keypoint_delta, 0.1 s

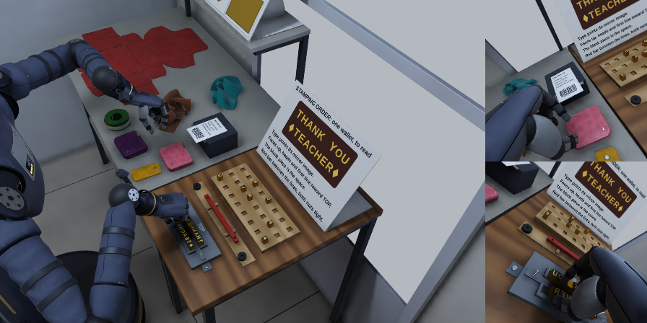R -182 1008 719, 9 99 4, 88 -10 47, 11, tips 15 28 124, 16 63 126, 7 45 62, -10 42 56, -22 42 51. L -264 919 1001, 12 97 -21, -87 0 -50, 11, tips 15 -28 124, 15 -65 125, 6 -44 74, -10 -40 66, -22 -39 59. Camera 1061, 0 73 68, 100 0 0

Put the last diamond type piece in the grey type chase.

R529487494504500502496501498t500501500i499502499m500499507r500498506l501498505 L500500500496500498504500502t500500500i500499500m500500500r500500500l500500500
